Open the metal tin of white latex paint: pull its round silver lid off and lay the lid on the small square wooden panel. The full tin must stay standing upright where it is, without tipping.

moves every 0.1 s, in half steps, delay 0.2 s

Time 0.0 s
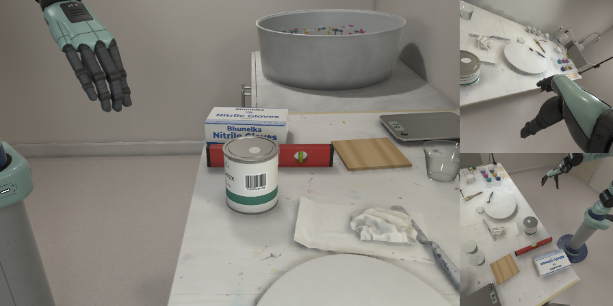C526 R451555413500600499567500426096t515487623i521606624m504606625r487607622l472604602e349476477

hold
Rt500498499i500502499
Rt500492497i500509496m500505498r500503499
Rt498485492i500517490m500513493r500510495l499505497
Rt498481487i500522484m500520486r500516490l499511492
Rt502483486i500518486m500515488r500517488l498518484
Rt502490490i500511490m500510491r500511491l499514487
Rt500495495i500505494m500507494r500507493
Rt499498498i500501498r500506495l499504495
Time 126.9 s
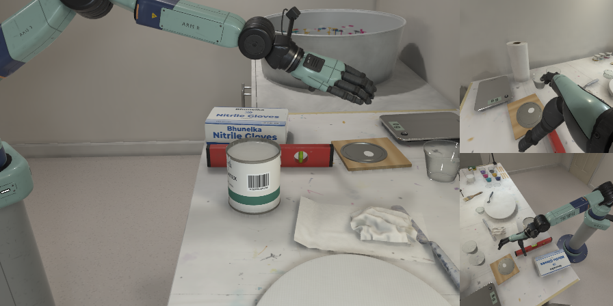C526 R564585490550577539574486434096t515471613i521621614m504622615r488623611l471619591e424524498

hold
hold
hold
hold
hold
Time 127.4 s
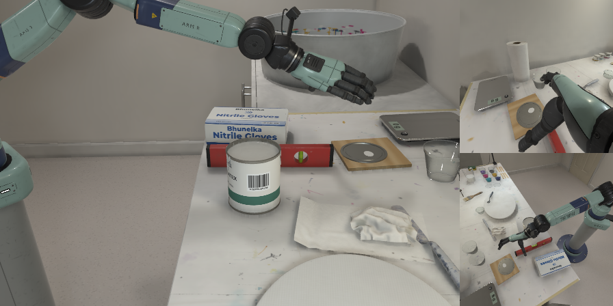C526 R564585490550577539574486434096t515471613i521621614m504622615r488623611l471619591e424524498

hold
hold
hold
hold
hold
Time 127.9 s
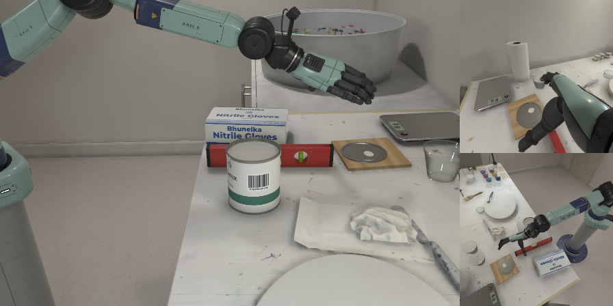C526 R564585490550577539574486434096t515471613i521621614m504622615r488623611l471619591e424524498

hold
hold
hold
hold
hold
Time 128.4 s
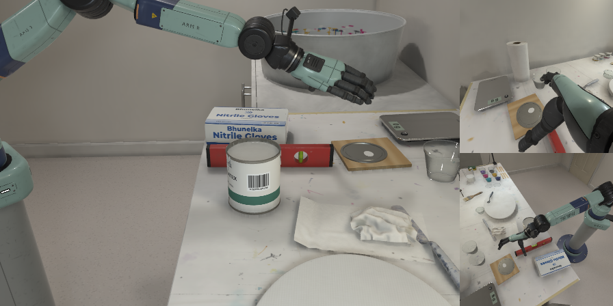C526 R564585490550577539574486434096t515471613i521621614m504622615r488623611l471619591e424524498

hold
hold
hold
hold
hold
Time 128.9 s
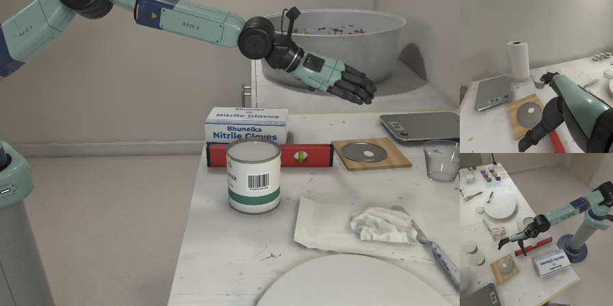C526 R564585490550577539574486434096t515471613i521621614m504622615r488623611l471619591e424524498

done
